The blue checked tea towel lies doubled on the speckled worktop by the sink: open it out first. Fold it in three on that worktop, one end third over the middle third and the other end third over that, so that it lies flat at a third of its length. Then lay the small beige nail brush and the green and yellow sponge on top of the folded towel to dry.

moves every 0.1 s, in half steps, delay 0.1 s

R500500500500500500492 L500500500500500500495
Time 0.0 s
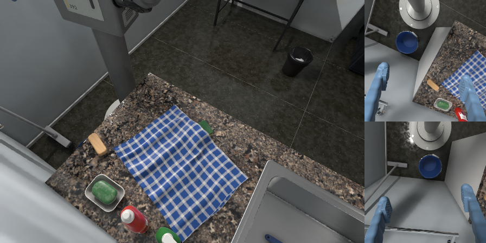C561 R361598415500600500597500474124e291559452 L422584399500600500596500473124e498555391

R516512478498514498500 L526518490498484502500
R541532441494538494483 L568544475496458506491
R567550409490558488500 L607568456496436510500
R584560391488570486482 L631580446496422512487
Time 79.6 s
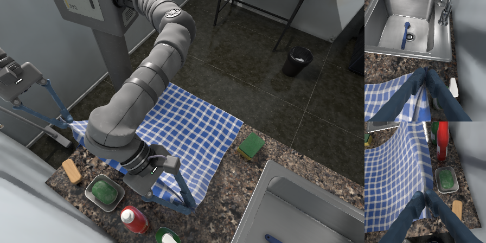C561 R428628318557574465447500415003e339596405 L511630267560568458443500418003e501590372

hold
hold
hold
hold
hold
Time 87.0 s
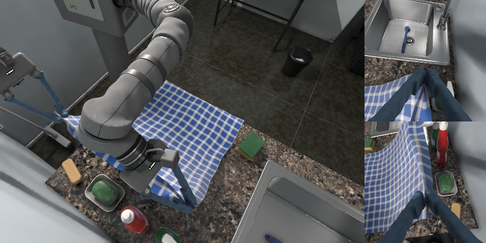C561 R428618318558573464447499415003e340592406 L511621267561567458443500418003e500587372

R502456498 L502458498
R500482500500500498500
hold
hold
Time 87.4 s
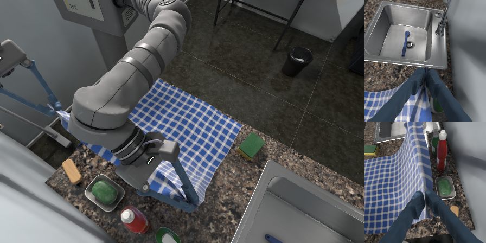C561 R428611318559572463447499415003e342587407 L512614267562566457443501418003e497584372

R500500500
hold
hold
hold
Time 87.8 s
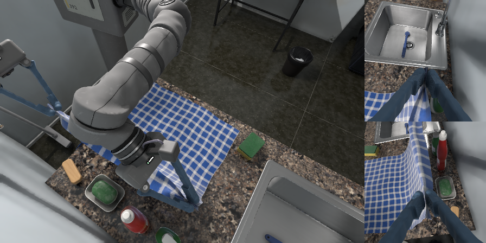C561 R428611318559572463447500415003e342588407 L512614267562566457443501418003e497584372

hold
hold
hold
hold
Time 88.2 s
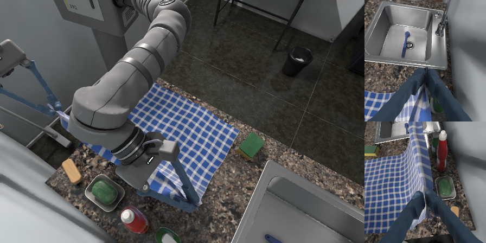C561 R428611318559572463447500415003e342588406 L512614267562566457443501418003e497584372

hold
hold
hold
hold
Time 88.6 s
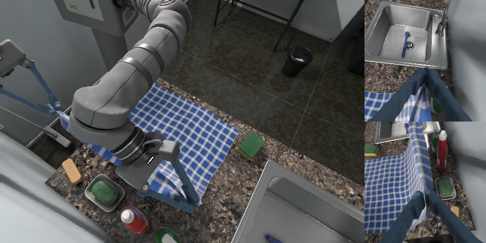C561 R428611318559572463447500415003e342588406 L512614267562566457443501418003e497584372

hold
R500524500 L500522500
R498550498 L500548500500500502500
R498582498502498502500 L500576500502498504500
R498598500502498504500 L500594498504498506500
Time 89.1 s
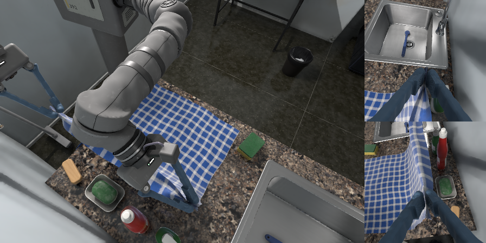C561 R428615318559572463447500415003e341589406 L512618267562566457443500418003e498585372

R498606504504498506500 L500604498506500508500
R500608506504498508500 L502608500506500510500
R502610510504496508500 L506608504508500514500
R508610516506496510500 L508604508510500516500
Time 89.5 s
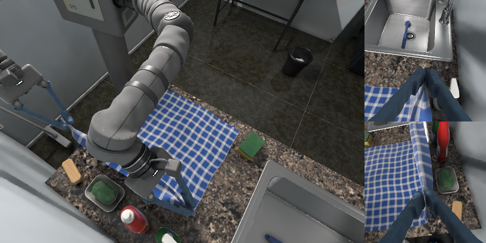C561 R428631318557575465448500414003e338597405 L512634266560569460443501417003e500591371

R512604528506498510500 L512600518510500516500
R519598542506498512500 L520598530510500516500
R529588556506498512500 L529590546510500518500
R535582566506496512500 L535584558512500520500
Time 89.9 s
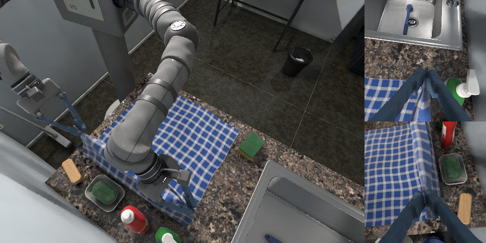C561 R430648323553578468450499414003e338603404 L514650269554576464444500417003e504598371

R543574573508496512500 L541574565512500520500
R547570577508498512500 L543570571512500518500
R545576575508498512500 L541570569510498516500
R541584569506498510500 L539576565510498516500
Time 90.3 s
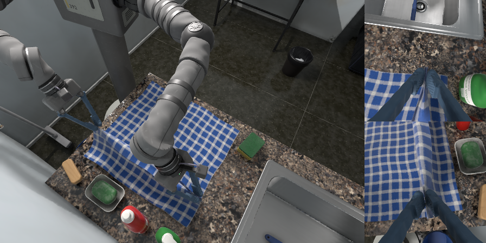C561 R437659334549583472451499413003e338605403 L520662279546583469444500417003e516602377

R533594558506496508500 L533586556510498514500
R527598548504496508500 L529590548508500512500
R521592538504496506500 L523588536506500510500
R516584530 L514580526
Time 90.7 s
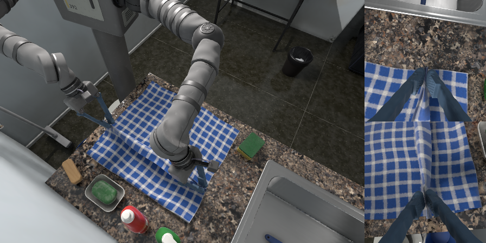C561 R442672342545585475452500412003e341609403 L525673287541587473444500417003e524607383

R512568520 L508566518
R508556514 L504552512502500502500
R506536508 L502534508
hold
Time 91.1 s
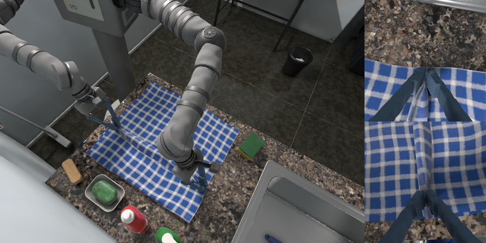C561 R444685346544586476453500412003e343615402 L527685291538589474444500417003e527612385

hold
hold
R500502500500500502500
hold
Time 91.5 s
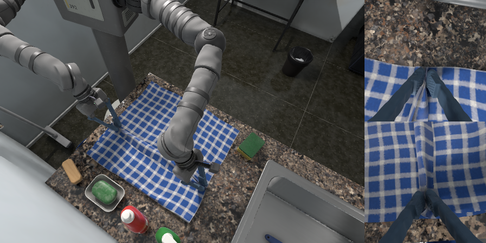C561 R444686346544586476453500412003e343617402 L527687291538589475444500417003e527612385

hold
hold
hold
R500500500
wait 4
R500500500500500500540 L500500500500500500540
R500494500500500500540 L500496500500500500540
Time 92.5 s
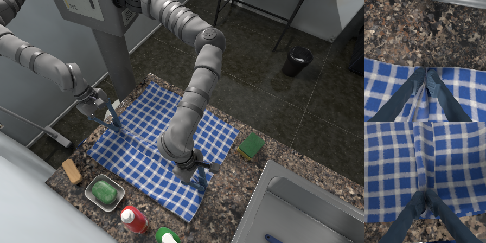C561 R444686346544587476453499412003e344616402 L527687291538589475444500417003e527612385

R500490500500500500540 L500490500500500500540
R502488500500500500540 L502490502500500500537
R502492500500500500540
R502496502 L502498504
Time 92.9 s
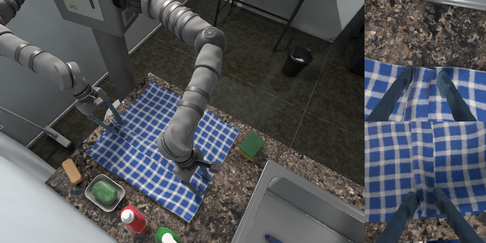C561 R444685346544587476453499412041e343616402 L527686291538589475444500417043e527612385

R504500504 L502500506
R510502516 L508502516
R520504530 L518504530
R529504544 L529504544
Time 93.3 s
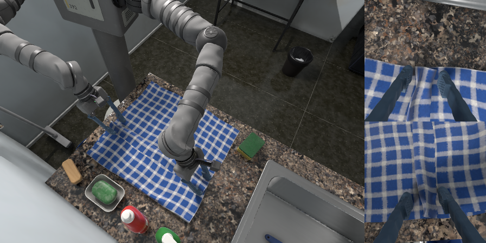C561 R445685347544587476453499412046e344615402 L528686293538589475444500417046e528612386

R535502552 L533502554
R537500557e510500500 L535500558
R537496557e512498500 L537496559
R537482555e514488500 L537484557
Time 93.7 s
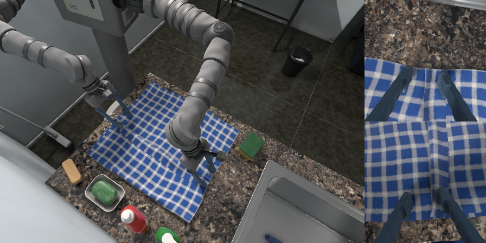C561 R451685355544587476453499412046e345614402 L533686301538589475444500417046e534612393

R537464553 L535466556
R533440550 L531444550
R527426546 L527428544
R516438532 L516440532
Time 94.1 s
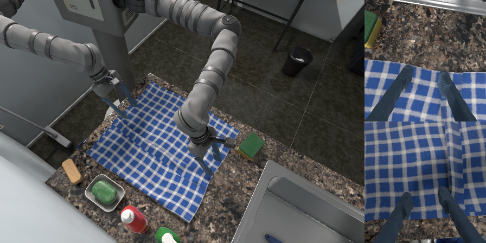C561 R456681363544587476453499412046e347611402 L538682308538589474444500417046e541613402

L508464518
hold
hold
hold
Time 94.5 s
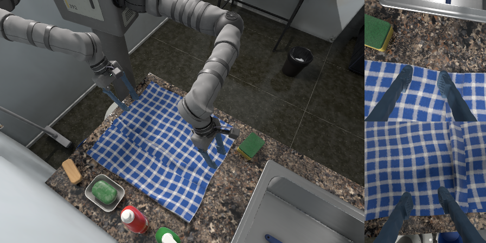C561 R458673367544587476453499412046e348606402 L540674312538589475444500417046e544613407

hold
R475502460500502500504 L475500462498500498505
R449502419500504500509 L451498427498498496509e451476427
R426506381500506500500 L428498393496498494500e425470395
R418508369500506498511 L422500381496498492511
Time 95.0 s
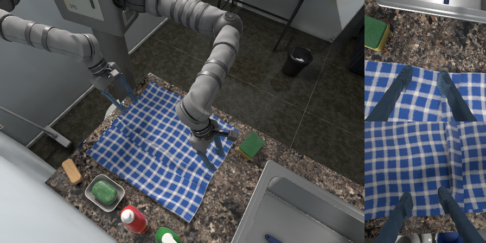C561 R455673362543587476452499412046e347607402 L537674308538589474444500417046e541612402

R418510369500506498500 L424506379494498492500
R414516367500508500500 L426516379494498492500
R416530367 L426530379494500492500
R422540377498506500500 L432540389
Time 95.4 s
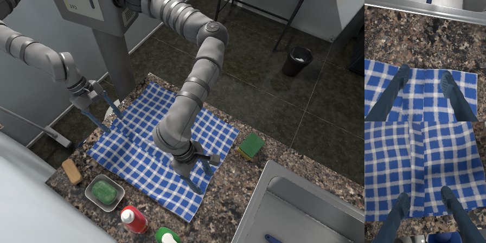C561 R442675342543587475450500414057e343611402 L525675290542587473446501416057e526608385

R445536411 L451536421496500496500
L471524456
hold
hold
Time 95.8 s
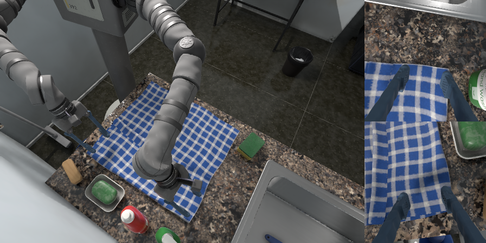C561 R432680326543587474448500415057e345616402 L516680275545585472446501416057e510612373

hold
hold
R500516496 L500514498
R500530494 L500530496
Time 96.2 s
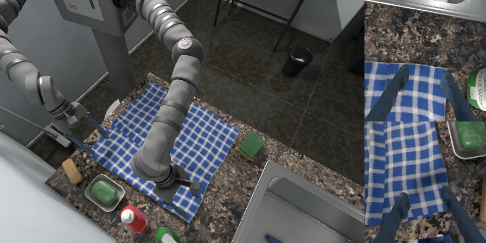C561 R432680325542587473447500415057e345616402 L516681275545585471446500416057e509612372

R502540496 L498538496
R502536498 L498538498
R502530500 L500528500500500500500
R502522500500500500490 L502522500500500500491
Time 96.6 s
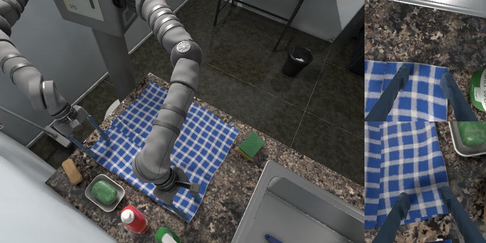C561 R432685325542587473448500415057e346619402 L516685274545585471446500416057e508614372

L504516500
R504508500500500500481 L504508500500500500481
R504506506 L504506504
R504506510502500500490 L504504508502500500490
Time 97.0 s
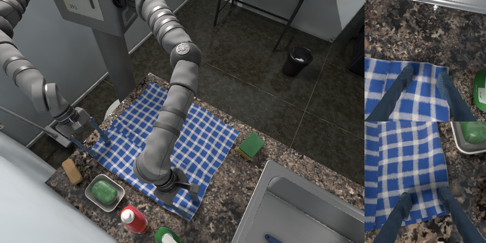C561 R432687325542587473447500415041e347621402 L516688274545585471446500416038e508616372

R506506512502500500490 L506504512
R508506512502500500490 L508504512502500500490
R508504514500500500490 L508504512
R508504514500500500490 L508502512500500500490
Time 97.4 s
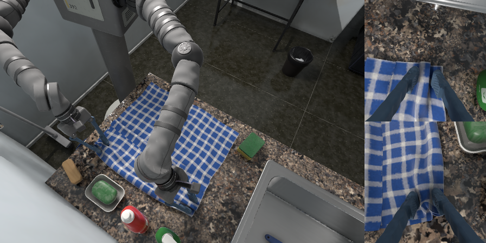C561 R433688326542587474447500415022e347621402 L517688276545585472446500416020e509615372

R508504514502500500491 L510504514
R508504514502500500494 L510504514500500498493
R508506514502500498494 L510504514502500498493
R508506516502500498500 L508506512504500498494
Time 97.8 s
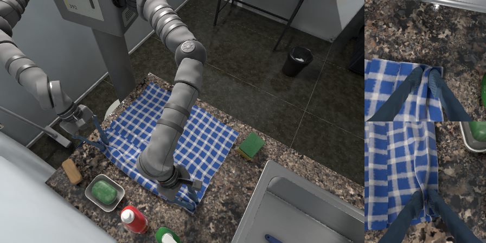C561 R434688328543587474447500415006e346621402 L518688278545585472446500416011e512615374

R508508514504500498500 L510506512504500498494
R508508514506500498500 L512506512506500498494
L510506512
L506508510
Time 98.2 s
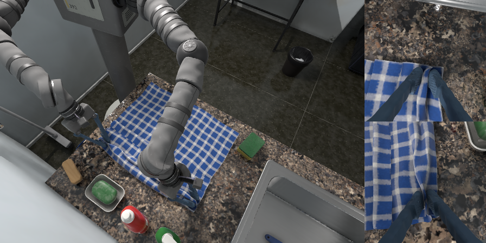C561 R436688330543586475447501415004e346621402 L519688279545585473446502416011e513615375

L502508506
hold
hold
hold
R500486504498500500500 L502488502498500504500
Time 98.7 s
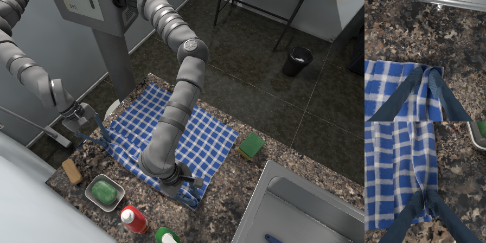C561 R436688331544587476447503415004e346621402 L520688280546585473446503416011e514615375

R502462506494498502500 L502466504494500508500
R506430512492498502500 L508434508492500512500
R510404520494496500500 L512408516492502512500
R518390534496496498500 L520394528494502514500
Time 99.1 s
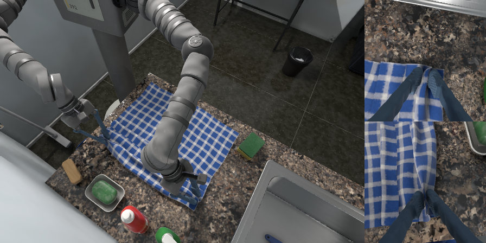C561 R437682332543586473448500415004e344618402 L520682281542586471446499416011e517613377

R527386546498494496500 L531390542494502514500
R535388560498494496500 L539392555496502516500
R539396567498494496500 L545398565496502516500
R547408577498494494500 L549410575496502516500
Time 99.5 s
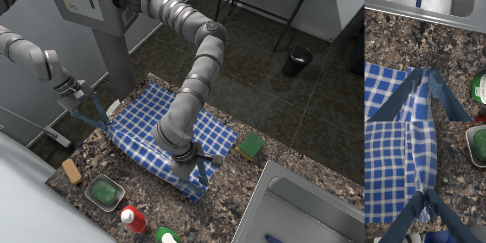C561 R441664339546585473450499413004e341607403 L525666287535588468445491417011e527607386

R553422585498494494500 L551420585496502516500
R561436595498494494500 L557436593496502516500
R565448603498494496500 L561450599496504516500
R570464609498494496500 L563464605496504516500
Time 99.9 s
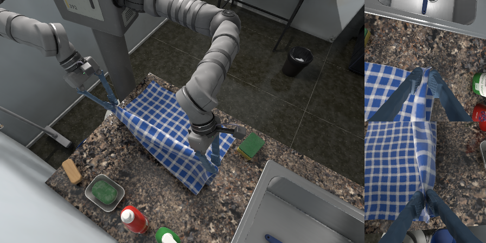C561 R449652352549583473453499412004e340599404 L533653301527590465445484418011e539607400

R570478611500494496500 L564478607496504514500
R565492605500494496500 L559492603496504514500
R557502593500494496500e526500498 L553504593496502512500e537554595
R539504563 L539508567498502510500
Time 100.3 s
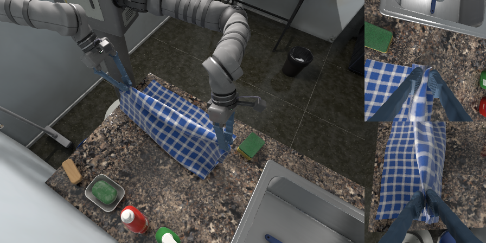C561 R460648369551582474455499411004e344594405 L543650317519590462444478420011e549614417

R523504536
hold
L500502504502500500500
L500500500
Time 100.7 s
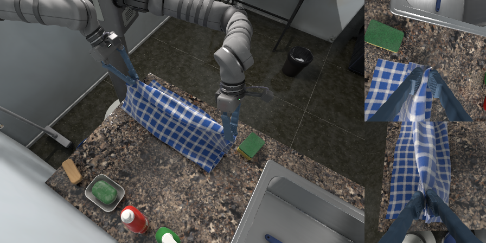C561 R464649375552581474456499410004e346594404 L547650323516591461444475421011e552619426

hold
hold
L500500500
hold
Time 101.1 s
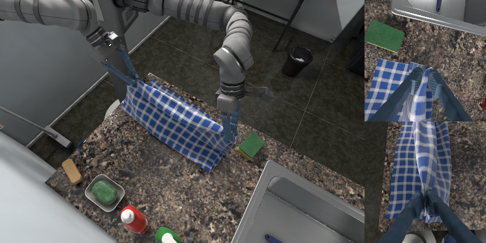C561 R464649375552581474457499410004e346594404 L547650323516591461445476420011e552619425

hold
hold
hold
hold
